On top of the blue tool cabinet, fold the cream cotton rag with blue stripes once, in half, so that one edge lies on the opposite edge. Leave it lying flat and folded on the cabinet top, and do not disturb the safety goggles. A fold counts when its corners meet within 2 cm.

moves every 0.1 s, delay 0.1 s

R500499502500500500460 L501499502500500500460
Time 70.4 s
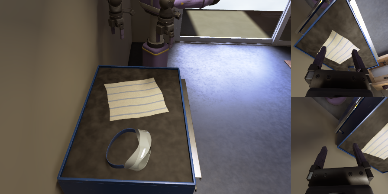C542 R460628515500600500569500428068e444580569 L520616470500600500569500428068e570567495

R504497499500504498460 L501498499499498500460
R509494495499509495460 L501495493497495501460
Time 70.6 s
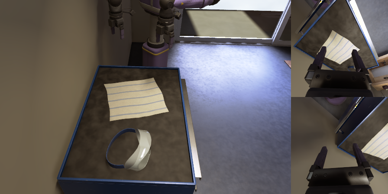C542 R460628515500600500568500427064e444580569 L520616470500600500569500428068e570567495

R516489490499516491470 L501492485495491502466
R523485484498524488500 L502490478494488503500
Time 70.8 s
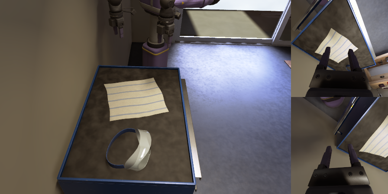C542 R463626513505600499561496421035e445580568 L520615467499600497573499431040e570567495

R527483480498527486500 L502488474493486503500
R527482480498527485500 L502488474492485503500
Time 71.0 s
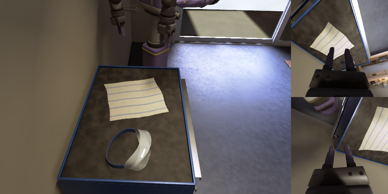C542 R468623508515599496544490411027e447580566 L520612461497600492579498439027e570567494

R526481480498528485500 L502488474492486503500
R527480479498528486500 L502487474492486503500
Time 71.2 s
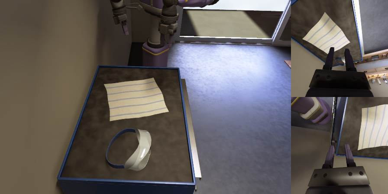C542 R475619503525596491522485404027e450580563 L521610455496599486586496449027e569566494

R527480478498528486500 L502487473492485503500
R527480477497528485500e519504490 L502487472492485502500
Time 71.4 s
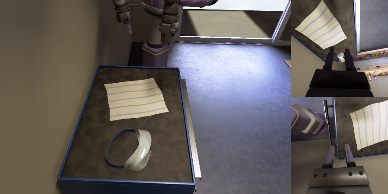C542 R481614498532593484499483401027e453580561 L521607448496598480591496459027e568567493

R528480477497528485500 L502486471492486502500
R528479477498527486500 L502486471492486503500
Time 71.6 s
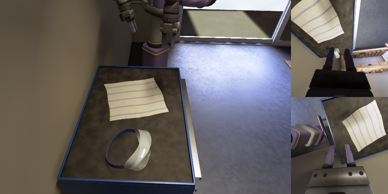C542 R487610492539589474476483405027e457581559 L521604441497597474595495470027e565567492

R529478475498527486500 L502485470492486503500
R530477474497528485500e516493487 L503484468492486503500
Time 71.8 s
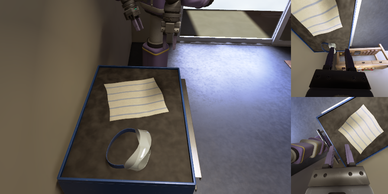C542 R493605486541584465455486412027e461582557 L522602434498595469598496481027e562568490

R530476474497528486500e511486486 L503484467492486503500
R529476474498525487500e511480483 L502484468492486502500
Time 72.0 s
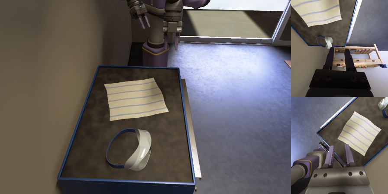C542 R500600480542579455435491424027e464581554 L523598426499593464600498493027e557567488

R524480479498519490500e511479484 L502486474493490501500
R517486487499512494500e510483488 L501490483495494501500
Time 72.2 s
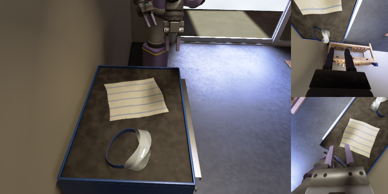C542 R507596474540574447422497437027e467577551 L523595419502591459600499503027e552566486

R510491494499506497500e506487492 L501494492
L501497500499499500500
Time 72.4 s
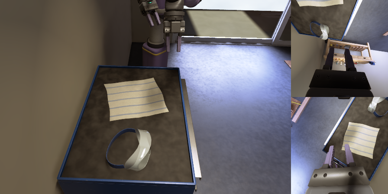C542 R510593471539573443418500443027e469573549 L524594415503590457600500506027e548564485

L500498503
hold
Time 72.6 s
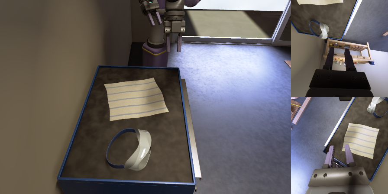C542 R510593470539572443417500444027e469572548 L524593414503590457600500507027e547563485

hold
hold
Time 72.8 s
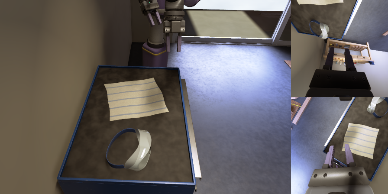C542 R510593470539572443417500444027e469572548 L524593414503590456600500507027e547563485

L501499504
R500499505 L501498506
R500498506 L501498506
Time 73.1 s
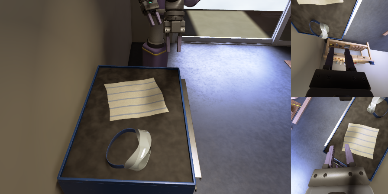C542 R510593470539572443417500444027e469572548 L524593414503590456600500507027e547563485

hold
L500499504
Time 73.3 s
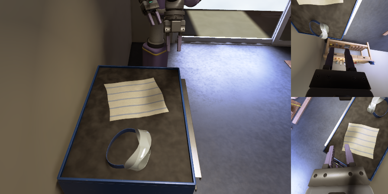C542 R510593471539572443417500444027e468572548 L524593415503590456600500507027e548564485

hold
hold
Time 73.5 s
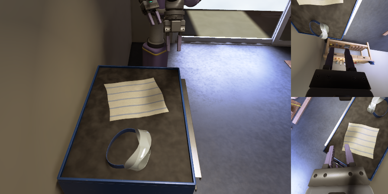C542 R510593471539572443417500444027e468572548 L524593415503590456600500507027e548564485

R500500503 L501500504
R500504503e501501498 L501503504e496504499
R500508503e499504497 L501508503e494510499
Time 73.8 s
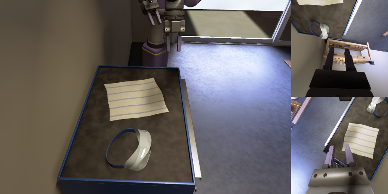C542 R510593471539572443417500444027e468572548 L524593415503590456600500507027e548564485

R500512502e499508497 L500512503e493515499
R500516502e500512498 L500516503e494519499
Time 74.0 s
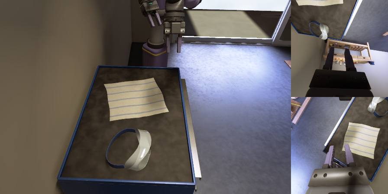C542 R510595471539572443417500444027e467574548 L524595415503590456600500507027e548566485

R500520503e500516498 L500520503e495522500
R500524503e500519499 L500524504e495524500
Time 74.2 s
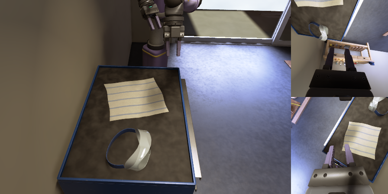C542 R510599471539572443417500444027e467577548 L524599415503590456600500507027e547571485

R500526503e500520499 L501526504e495525500
R500524503e500519498 L501524503e495523500
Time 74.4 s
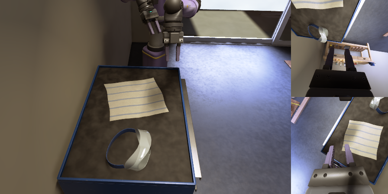C542 R510605471539572443417500444027e466582548 L524605415503590456600500507027e547576485

R500521503e501518498 L500521503e495521499
R500519503e501517498 L500519503e495520499
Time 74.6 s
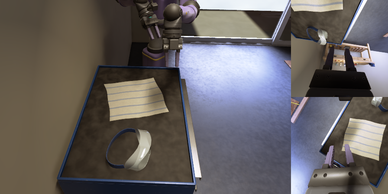C542 R510610471539572443417500444027e466586548 L524611415503590456600500507027e547582485

R500518503e501517498 L501518504e495520499
R500518503e501517498 L501518504e496520499
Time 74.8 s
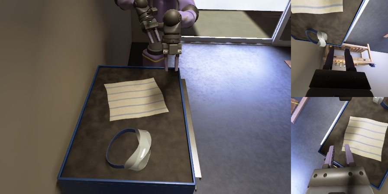C542 R510615471539572443417500444027e465591548 L524615415503590456600500507027e547587485

R500518503e501517498 L500518503e496519499
R500519502500501499500e501518498 L500519503e495520499
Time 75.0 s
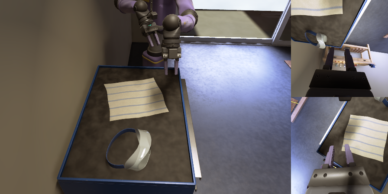C542 R510619471539572443417500444027e465595548 L524620415503590456600500507027e547592485

R500519502e501517498 L500519503e495520499
R500518503500500500500e501517497 L501517503e496519499
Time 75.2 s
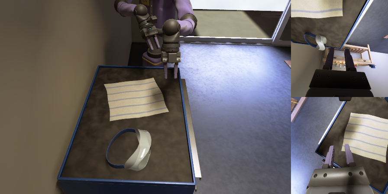C542 R510624471539572442417500444027e464599547 L524624415503590456600500507027e546597485

R500518503e501518497 L501518503e496519499
R500520503e501518498 L501520503e496520499
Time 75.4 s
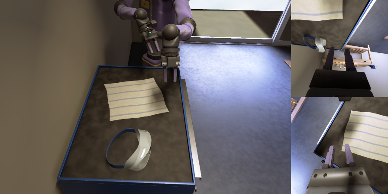C542 R510628471539572443417500444027e464603547 L524629415503590456600500507027e546601485

R500519502e501517498 L500518503e496519499
R500518502e501517497 L500518503e496519499
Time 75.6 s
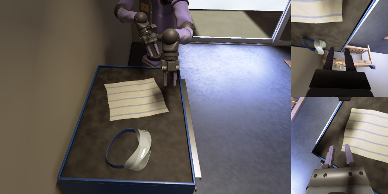C542 R510633471539572443417500444027e464608547 L524633415503590456600500507027e546606485

R500518503e501518497 L501518503e496520499
R500518503e500518498 L501518503e496520499
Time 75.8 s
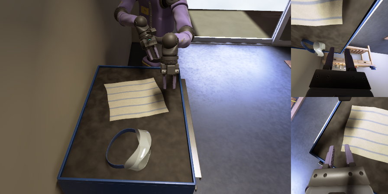C542 R510637471539572443417500444027e463612547 L524638415503590456600500507027e546611485

R500518503e500518497 L500518503e496520499
R500519502e501518497 L500519503e496521499
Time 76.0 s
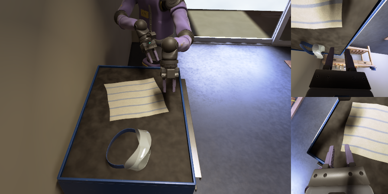C542 R510642471539572443417500444027e463616547 L524642415503590456600500507027e546615485

R501519502e501518497 L500519503e496521499
R501519503e500518497 L501519503e496521499
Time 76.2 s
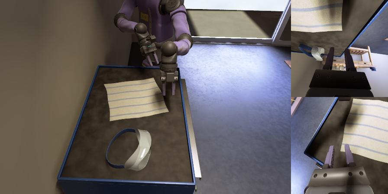C542 R510646471539572443417500444027e462620546 L524647415503590456600500507027e546620485

R500517503e500518497 L501517503e496520498
R500513502e500516497 L500513503e495518498
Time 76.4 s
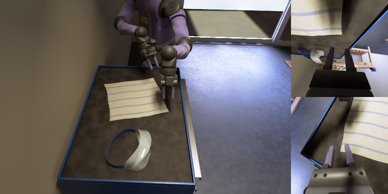C542 R510651471539572443417500444027e462624546 L524651415503590456600500507027e546626485

R500509502e500510497 L500508503e495513498
R501504503e500504498 L500504503e496506499
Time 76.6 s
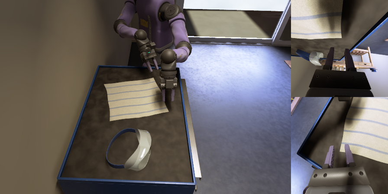C542 R510654471539572443417500444027e461628545 L524654415503590456600500507027e545630484

Le496501499
hold
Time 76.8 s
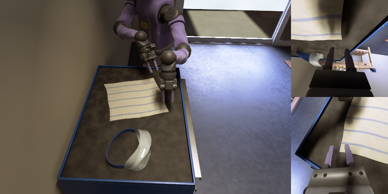C542 R510655471539572443417500444027e461629545 L524655415503590456600500507027e545632484

hold
hold
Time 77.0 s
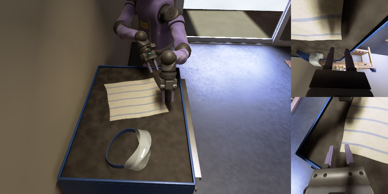C542 R510655471539572443417500444027e461629545 L524655415503590456600500507027e545632484

R499514501 L499514500
R498527500499500500500 L498527499
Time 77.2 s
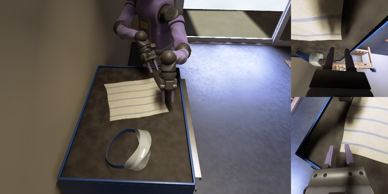C542 R510656471539572443417500444027e461629545 L524656415503590456600500507027e545632484

R498525500 L499524500
R499516502 L500515502
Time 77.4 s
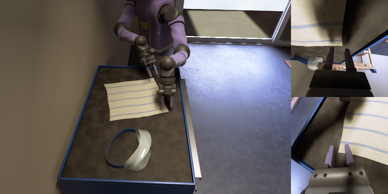C542 R510663470539572442417500444027e461632546 L523663414503590457600500507027e544634485

R500510503 L500509503
R501506502 L501506503
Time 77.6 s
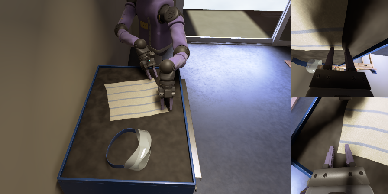C542 R510666470539571442417500444027e462634547 L523666414503590456600500507027e544635485

R501505500 L500505504
R501505498501500501492 L500505504500500500492
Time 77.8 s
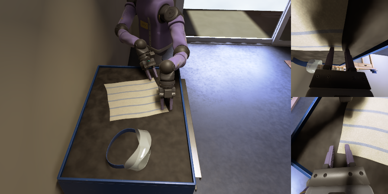C542 R510666470539571441417499444028e462634547 L523666414503590456600500507027e544635486

L500505503
R501505499502500500492 L500505502501500500492
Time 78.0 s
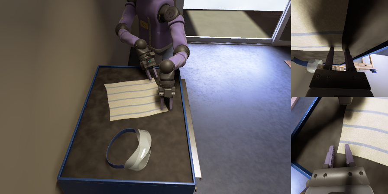C542 R510666470538571441417498444027e463634546 L523666415503589455600501507027e545636486

hold
R502505501501500499492 L502505501501500499492
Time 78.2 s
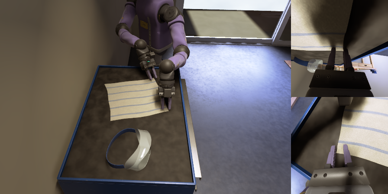C542 R510666470538571441417499444019e464634546 L522666415502589455600501507019e545636486

hold
R502505501502500500495 L502505502501500499495
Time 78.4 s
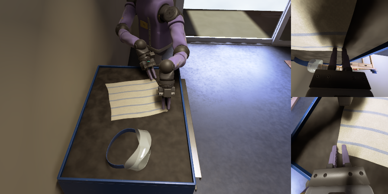C542 R510666470539571441417499444012e464634546 L522666415502589455600501507012e545636486

hold
R502505502502500500497 L503505501501500499497
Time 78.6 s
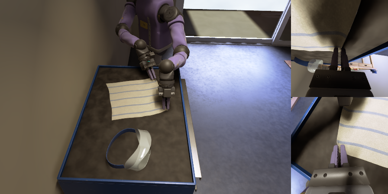C542 R510666469539571441417499444006e464634546 L522666415502589455600501507007e545636486

hold
hold
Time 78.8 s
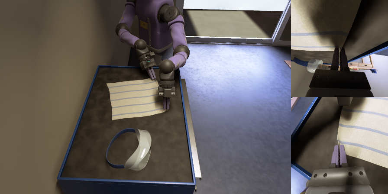C542 R510666469539571441417499444002e464634546 L523666415502589455600501507004e545636486

L501505502501500499497
R501505501501500501497
